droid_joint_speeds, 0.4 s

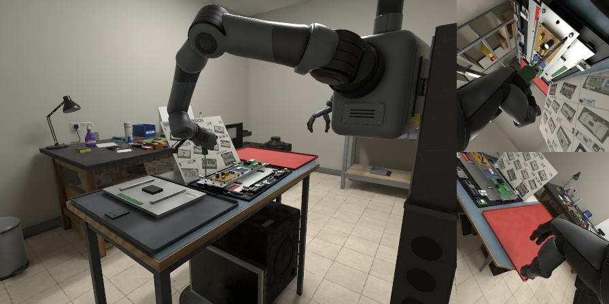R joints -35 105 3 84 -27 44 103, 469 -516 184, 0 0 -100, 84 54 0, 63, tips 16 7 123, 27 86 125, 6 86 125, -16 86 121. L joints 97 63 -127 80 -148 -47 140, 641 162 180, 80 -57 -22, 60 70 38, 0, tips 23 -35 94, 25 -41 67, 6 -40 66, -13 -37 59. Torso joints 739. Base. Camera -164 803 370, 70 -68 -22, -70 -72 -1

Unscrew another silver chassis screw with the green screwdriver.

[0.00, 0.00, -0.01, 0.00, 0.00, 0.00, 0.00, 0.35, 0.000, 0.000, 0.000, 0.000, 0.000, 0.000, 0.000, 0.000, 0.000, 0.000, 0.000, 0.000, -0.09, -0.29, 0.03, -0.49, -0.34, -0.78, 0.05, 1.00, 0.000, 0.000, 0.000, 0.000, 0.000, 0.000, 0.000, 0.001, -0.006, 0.000, 0.000, 0.000, 0.000, 0.000, 0.000, 0.000]
